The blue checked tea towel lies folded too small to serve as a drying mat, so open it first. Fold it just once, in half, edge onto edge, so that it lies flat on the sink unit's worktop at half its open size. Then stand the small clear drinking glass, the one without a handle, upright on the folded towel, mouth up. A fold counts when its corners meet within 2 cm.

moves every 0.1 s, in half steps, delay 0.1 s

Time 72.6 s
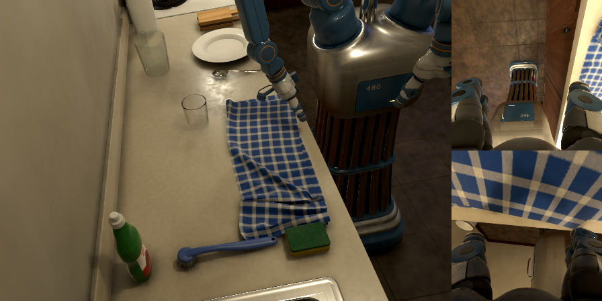C545 R533700497545589496491509599115t500428616i515570617m485571617e502575519 L601650434500600500401500486115t500572616i515429617m485429617e625570503

R510524501
R502514500
hold
hold
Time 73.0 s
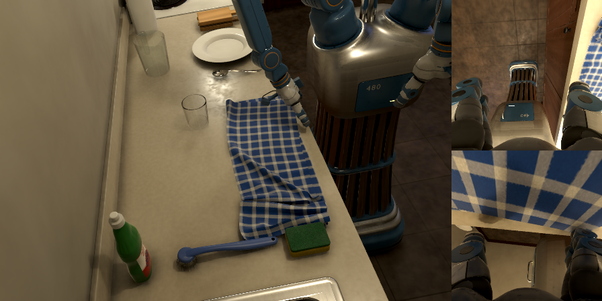C545 R535704497545589496491509599115t500428616i515570617m485571617e498581516 L601650434500600500401500486115t500572616i515429617m485429617e625570503

hold
R500500502
R500502502
hold
hold
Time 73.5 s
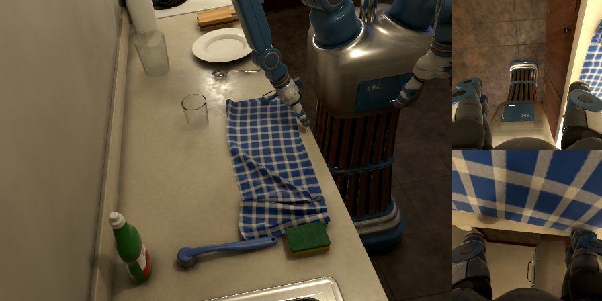C545 R535704497544589496491509599115t500428616i515571617m485571617e498581516 L601650434500600500401500486115t500572616i515429617m485429617e625570503

R500502500
hold
R500502500
hold
hold
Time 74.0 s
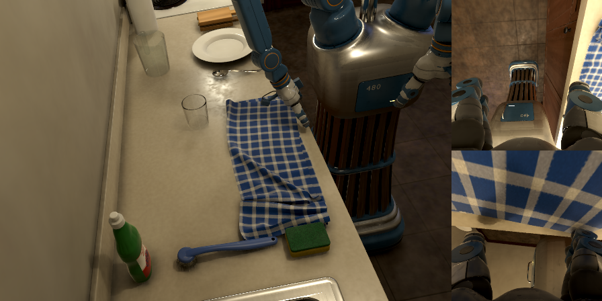C545 R535704497544590496491509599115t500428616i515571617m485571617e498581515 L601650434500600500401500486115t500572616i515429617m485429617e625570503

hold
R497500506
R495500512i501499501
R490502517i502499501
R486502521
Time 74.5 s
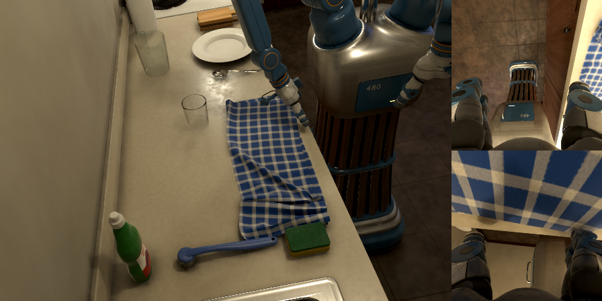C545 R535704498544590496491509599115t500428616i514571617m485571617e498581516 L601650433500600500401500486115t500572616i515429617m485429617e625570503

R484500525
R486500525
R490502525i503500500
R491502527e487504529
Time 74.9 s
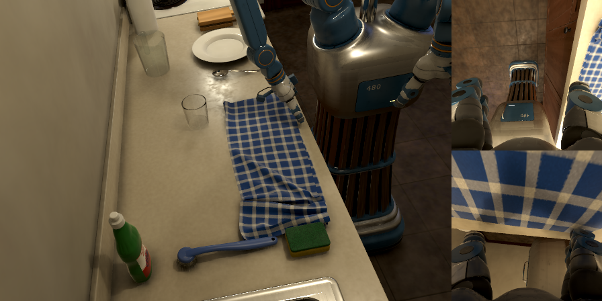C545 R532704503544590496491509599115t500428616i514570618m485571617e497580520 L601650433500600500401500486115t500572616i515429617m485429617e625570502

R494502524i503501499e487504527
R497502516e493502515
R497502508e495502508
Ri503502499e495504506
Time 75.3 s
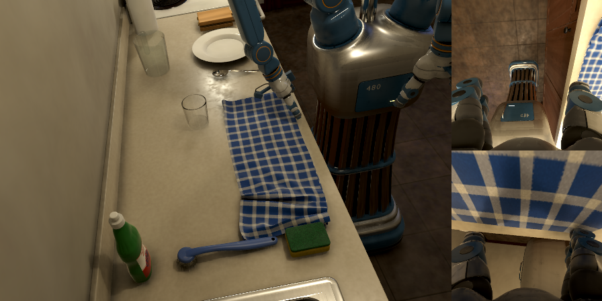C545 R530704508544590496491509599115t500428616i515569618m485571617e495580524 L601650434500600500401500486115t500572616i515429617m485429617e625570503

hold
hold
R495502506498500498500
R493502511
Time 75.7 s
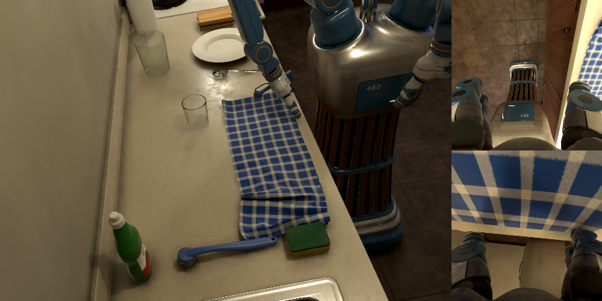C545 R530704508544590496491509599115t500428616i515570617m485571617e495580524 L601650434500600500401500486115t500572616i515429617m485429617e625570503

R490502517498500496500
R488502521
R488502521498500496500
R492502517
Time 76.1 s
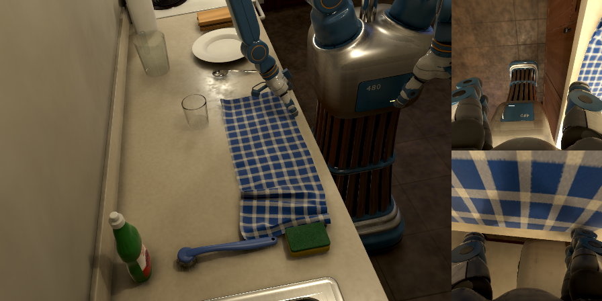C545 R528704511546589496491509599115t500428616i515570617m485571617e494581528 L601650433500600500401500486115t500572616i515429617m485429617e625570503

R497502510
R498498504
R496484500
R490470497
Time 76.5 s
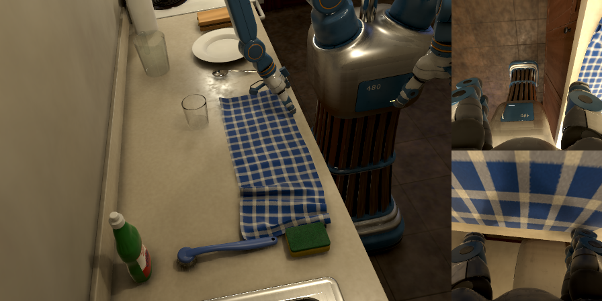C545 R527704514547588496491509599115t500428616i516571617m485571617e494580530 L601650433500600500401500486115t500572616i515429617m485429617e625570503

R478466496500500504500i499500500
R467470491501500512500i498500500
R449476485502498522500
R435480482503498528500
